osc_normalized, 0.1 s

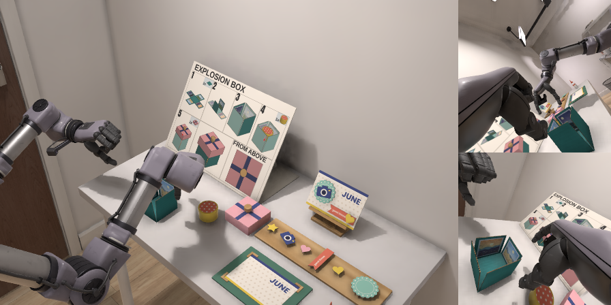R 645 -246 113, 17 29 -94, 84 45 29, 53, tips 15 0 125, 25 92 126, 5 43 74, -11 40 66, -27 37 59. L 596 -74 162, 17 -80 -58, 2 59 -80, 18, tips 15 -6 120, 21 -35 72, 5 -44 74, -11 -40 66, -27 -38 60. Base. Camera -160 -940 974, 67 45 -59, 54 -84 -1

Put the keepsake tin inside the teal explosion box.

[0.030, -0.093, -0.021, -0.118, 0.008, 0.013, -0.09, 0.000, 0.000, 0.000, 0.000, 0.000, 0.000, 0.000, 0.000, 0.000, 0.000, 0.000, 0.000, 0.000, 0.000, 0.000, 0.000, 0.000, 0.000, 0.000, 0.000, 0.000, 0.63, 0.000, 0.000, 0.000, 0.000, 0.000, 0.000, 0.000, 0.000, 0.000, 0.000, 0.000, 0.000, 0.000, 0.000, 0.000, 0.000, 0.000, 0.000]
